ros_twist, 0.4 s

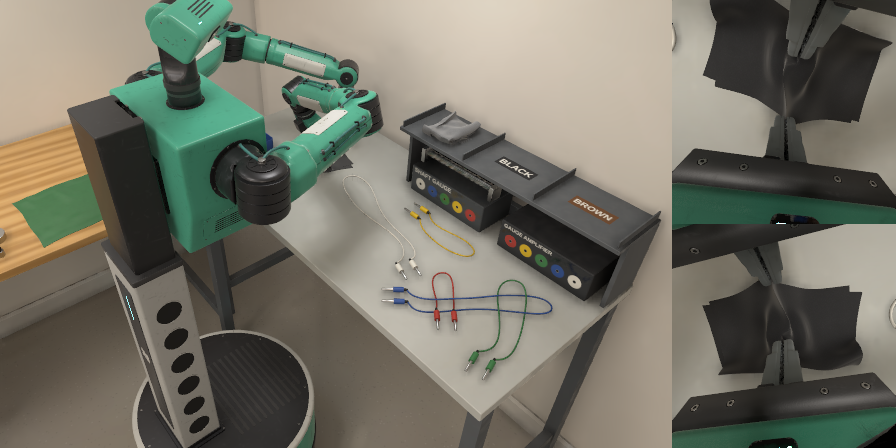R 580 229 892, 32 -5 -95, -16 -99 -1, 2. L 671 216 892, -9 0 -100, 13 99 -1, 2. Base. Camera -406 -1060 1891, 49 59 -64, 77 -64 0

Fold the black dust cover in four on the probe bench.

right_twist: {linear: {x: -0.013, y: -0.015, z: 0.117}, angular: {x: 0.00, y: 0.00, z: 0.00}}
right_gripper: {position: 0.000}
left_twist: {linear: {x: -0.014, y: -0.014, z: 0.115}, angular: {x: 0.00, y: 0.00, z: 0.00}}
left_gripper: {position: 0.000}
cmd_vel: {linear: {x: 0.000, y: 0.000}, angular: {z: 0.000}}
